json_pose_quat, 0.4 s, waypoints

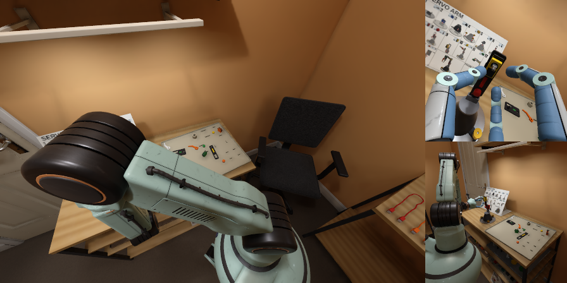R 483 144 1042, 95 -32 -2, -32 -95 -2, 36, tips 0 -26 147, 23 13 146, -23 13 147. Base. Head -48 48. Camera 23 152 1553, 45 -50 -74, -74 -67 0
{"arm": {"position": [0.483, 0.144, 1.042], "rotation": [0.107, 0.703, -0.120, 0.693], "gripper": 0.036, "thumb": [0.000, -0.026, 0.147], "index": [0.023, 0.013, 0.146], "middle": [-0.023, 0.013, 0.147]}, "base": [0.000, 0.000, 0.000], "head": [-0.839, 0.839]}

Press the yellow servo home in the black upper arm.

{"arm": {"position": [0.478, 0.145, 1.042], "rotation": [0.108, 0.702, -0.121, 0.693], "index": [0.022, 0.013, 0.146], "middle": [-0.022, 0.013, 0.147]}}
